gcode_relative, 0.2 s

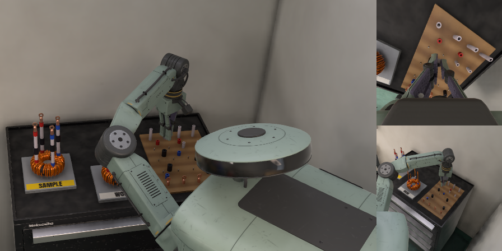R 603 -395 73, 0 0 -100, -18 -98 0, 6. Base. Camera -288 1022 1244, 41 -72 -56, -83 -56 10

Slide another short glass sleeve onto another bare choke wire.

G91 G1 X4.3 Y30.1 Z31.8 A0.0 B0.1 C-1.3 S0.0
